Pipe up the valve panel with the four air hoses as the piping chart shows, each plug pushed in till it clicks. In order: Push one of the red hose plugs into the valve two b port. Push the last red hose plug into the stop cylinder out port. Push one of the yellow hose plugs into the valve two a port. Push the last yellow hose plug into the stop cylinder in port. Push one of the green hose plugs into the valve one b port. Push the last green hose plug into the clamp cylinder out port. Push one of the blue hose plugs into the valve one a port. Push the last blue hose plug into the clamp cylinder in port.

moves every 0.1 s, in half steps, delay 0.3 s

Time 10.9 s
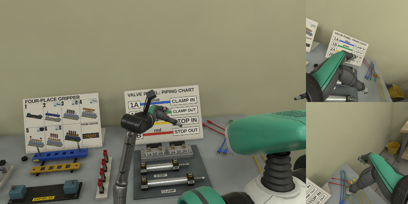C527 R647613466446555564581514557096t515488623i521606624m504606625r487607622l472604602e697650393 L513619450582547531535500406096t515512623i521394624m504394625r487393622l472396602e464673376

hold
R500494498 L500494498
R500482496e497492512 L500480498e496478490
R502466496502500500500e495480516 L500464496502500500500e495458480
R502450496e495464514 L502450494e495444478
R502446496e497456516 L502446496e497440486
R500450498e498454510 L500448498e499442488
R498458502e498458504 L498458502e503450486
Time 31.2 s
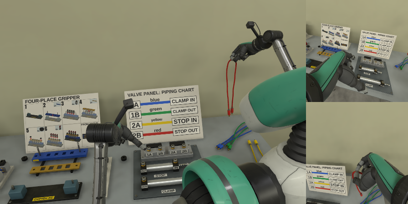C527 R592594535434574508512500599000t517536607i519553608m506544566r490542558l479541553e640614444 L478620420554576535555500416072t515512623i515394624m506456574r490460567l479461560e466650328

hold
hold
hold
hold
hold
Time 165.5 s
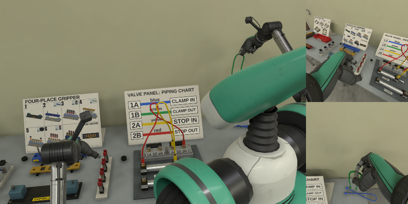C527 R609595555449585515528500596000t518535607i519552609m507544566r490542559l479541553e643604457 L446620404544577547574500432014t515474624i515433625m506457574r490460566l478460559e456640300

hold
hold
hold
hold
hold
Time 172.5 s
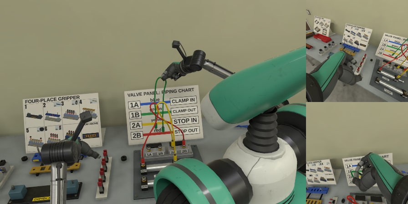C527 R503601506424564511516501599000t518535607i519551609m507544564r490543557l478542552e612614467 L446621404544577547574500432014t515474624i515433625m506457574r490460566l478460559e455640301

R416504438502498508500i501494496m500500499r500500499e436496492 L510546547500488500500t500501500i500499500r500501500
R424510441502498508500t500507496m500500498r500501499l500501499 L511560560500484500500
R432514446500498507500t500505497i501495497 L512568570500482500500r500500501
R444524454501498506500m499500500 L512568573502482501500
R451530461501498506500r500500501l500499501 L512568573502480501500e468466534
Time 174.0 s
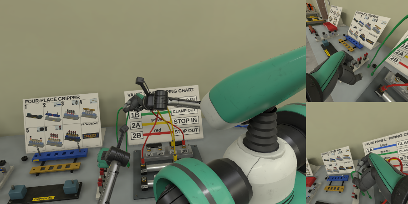C527 R463623478416553509511501599000t518536607i519551609m507544566r490542558l478540553e580624462 L454665449523576560594499466010t515471624i516435625m506457574r490460567l478460559e454652328

R501514498 L509530527
R500508500 L506516513500498500500
hold
L502502501
hold
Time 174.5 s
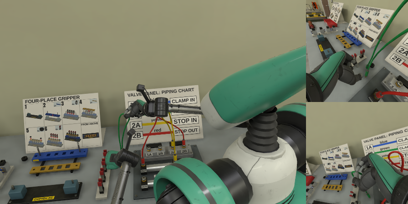C527 R463629478416553509511501599000t518536607i519551609m507544566r490542558l478540553e582628461 L456676460519576562596500471010t515471624i516435625m506457574r490460567l478460559e461660340

L500500500
hold
hold
hold
hold
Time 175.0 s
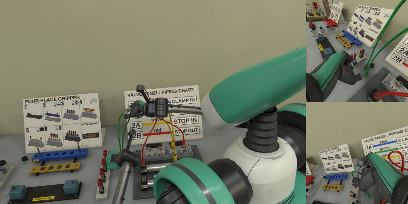C527 R463629478416553509511501599000t518536607i519551609m507544566r490542558l478540553e582628461 L456677460519576562596500472010t515471624i516435625m506457574r490460567l478460559e462661341

hold
hold
hold
hold
hold
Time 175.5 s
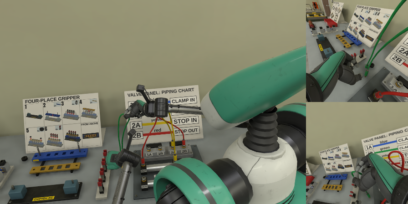C527 R463629478416553509511501599000t518536607i519551609m507544566r490542558l478540553e582628461 L456677460519576562596500472010t515471624i516435625m506457574r490460567l478460559e462661341

hold
hold
hold
hold
hold
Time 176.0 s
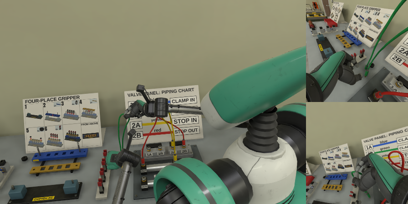C527 R463629478416553509511501599000t518536607i519551609m507544566r490542558l478540553e582628461 L456677460519576562596500472010t515471624i516435625m506457574r490460567l478460559e462661341

hold
hold
hold
hold
hold
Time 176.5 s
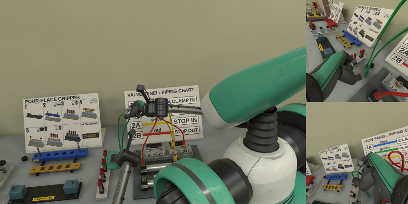C527 R463629478416553509511501599000t518536607i519551609m507544566r490542558l478540553e582628461 L456677460519576562596500472010t515471624i516435625m506457574r490460567l478460559e462661341

hold
hold
hold
hold
L492492497497498501500t500501500i499499500
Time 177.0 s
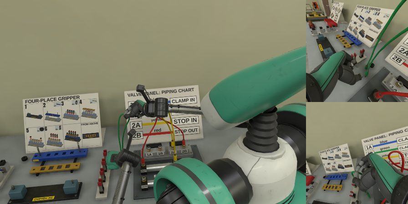C527 R463629478416553509511501599000t518536607i519551609m507544566r490542558l478540553e582628461 L456677460519576562596500472010t515471624i516435625m506457574r490460567l478460559e462661341

L481484492494496498500e485486505
L464468486489492495500
L449454483484490492500
L435444486480486490500
L429446495478484490500
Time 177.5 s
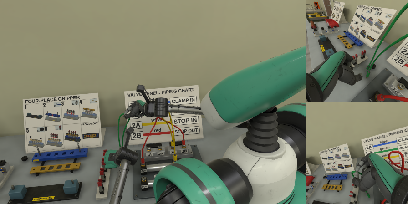C527 R463629478416553509511501599000t518536607i519551609m507544566r490542558l478540553e582628461 L453674459518578560597498474011t515472624i515435625m506457574r490460567l478460559e460659341

L439466513476482489500
L454490530474482488500
R502500501 L486520543474484488500
L519542548475484491500
L548558543477482492500
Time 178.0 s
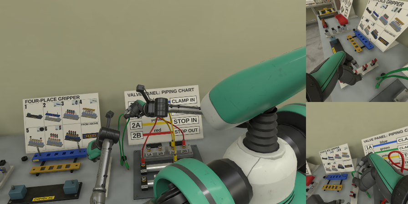C527 R463629478416553509511501599000t518536607i519551609m507544566r490542558l478540553e582628461 L437664458518586547598485489012t515472624i515435625m506457574r490460567l478460559e455651351

L564564537478482490500
L562558529479486491500e538494556
L540536516486492496500e523494534
L516512505496496499500
L503502499
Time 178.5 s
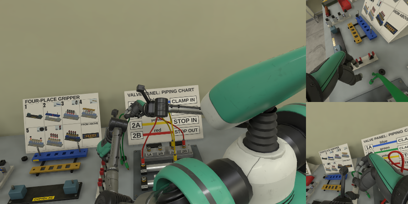C527 R463629478416553509511501599000t518536607i519551609m507544566r490542558l478540553e582628461 L448678469522593529596475510012t515472624i515435625m506457574r490460567l478460559e465648375

hold
hold
hold
hold
hold
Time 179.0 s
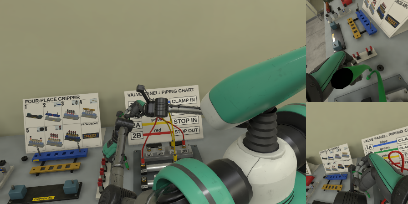C527 R463629478416553509511501599000t518536607i519551609m507544566r490542558l478540553e582628461 L449680470522594527596475512012t515472624i515435625m506457574r490460567l478460559e466648376

L499500497503502499500
L502502494506506499500
R501498498 L501502491510512499500
R501494498 L500502488514516500500
R501492498 L500506486520520499500
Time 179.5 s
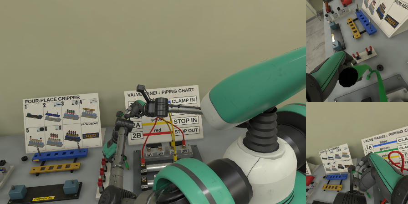C527 R463629478416553509511501599000t518536607i519551609m507544566r490542558l478540553e582628461 L449680470522593528596474510012t515472624i515435625m506457574r490460567l478460559e466648376

R499490497 L503508485523522498500
R499492497 L506512487525524497500
R500494500e501490503 L510516492524524499500
L512520496520522499500
L512520500518518498500
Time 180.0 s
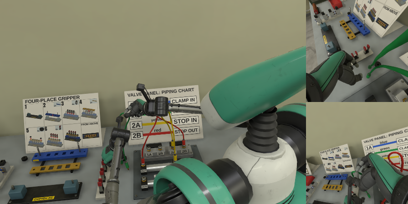C527 R463628477416553509511501599000t518536607i519551609m507544566r490542558l478540553e581627461 L451682467530587540596473487012t515472624i515435625m506457574r490460567l478460559e462655361

L509516501514514497500
L504510501510508499500
L502502501504504501500
hold
hold
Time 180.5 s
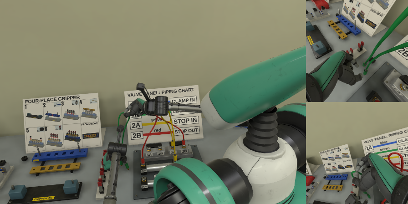C527 R463628478416553509511501599000t518536607i519551609m507544566r490542558l478540553e582626462 L453686467537581546592475470012t515472624i515435625m506457574r490460567l478460559e462658353

hold
hold
hold
hold
hold
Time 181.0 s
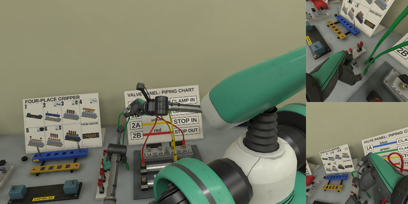C527 R463628478416553509511501599000t518536607i519551609m507544566r490542558l478540553e582626462 L453686467537580547592476469012t515472624i515435625m506457574r490460567l478460559e462659352

hold
hold
hold
L502502501498496499500
L503502502497492498500
